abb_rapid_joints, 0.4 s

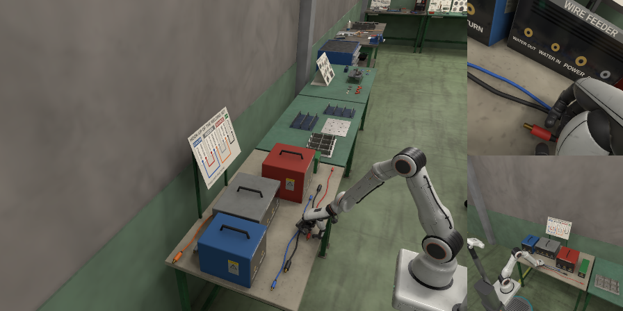R joints 23 29 122 102 23 -127, 608 -117 -2, 4 14 -99, 100 -4 3, 15, tips 24 41 154, 25 93 156, 9 61 106, -14 57 94, -31 56 85. Torso joints 559. Base. Camera 353 1220 1318, 39 -76 -52, -89 -45 -3
MoveAbsJ [22.7,29.0,122.1,102.4,23.2,-126.9], vmax, fine, tool0;
g_MoveTo 15.3;
Set_thumb [24.4,40.6,154.3];
Set_index [24.6,92.9,156.3];
Set_middle [9.0,61.5,105.7];
Set_ring [-13.8,57.1,93.8];
Set_little [-30.5,55.6,84.5];
Set_torso [558.9];
Set_base [0.0,0.0,0.0];

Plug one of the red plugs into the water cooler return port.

MoveAbsJ [22.7,29.1,122.1,102.7,23.4,-127.3], vmax, fine, tool0;
g_MoveTo 8.7;
Set_thumb [24.3,45.5,154.4];
Set_index [24.6,87.9,156.3];
Set_middle [8.9,61.6,105.9];
Set_ring [-13.9,57.4,93.8];
Set_little [-30.2,55.6,84.9];
